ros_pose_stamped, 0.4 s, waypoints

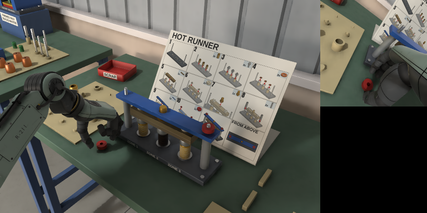R 297 278 40, 0 0 -100, 88 48 0, 49, tips 19 22 148, 31 90 150, 8 90 150, -13 48 75. Base. Camera 341 -407 597, 16 81 -56, 98 -20 -1
pose: {position: {x: 0.2973, y: 0.2779, z: 0.0395}, orientation: {x: -0.512, y: -0.859, z: -0.002, w: 0.002}}
gripper: {position: 0.0489}
thumb: {thumb_x: 0.0193, thumb_y: 0.0221, thumb_z: 0.1485}
index: {index_x: 0.0311, index_y: 0.0903, index_z: 0.1500}
middle: {middle_x: 0.0077, middle_y: 0.0899, middle_z: 0.1500}
ring: {ring_x: -0.0134, ring_y: 0.0477, ring_z: 0.0754}
base: {forward: 0.0000, left: 0.0000, turn_left: 0.000}

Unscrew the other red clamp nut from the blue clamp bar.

pose: {position: {x: 0.3513, y: 0.2462, z: 0.1715}, orientation: {x: -0.657, y: -0.754, z: 0.000, w: 0.000}}
gripper: {position: 0.0508}
thumb: {thumb_x: 0.0194, thumb_y: 0.0213, thumb_z: 0.1485}
index: {index_x: 0.0311, index_y: 0.0908, index_z: 0.1499}
middle: {middle_x: 0.0077, middle_y: 0.0904, middle_z: 0.1500}
ring: {ring_x: -0.0134, ring_y: 0.0480, ring_z: 0.0789}
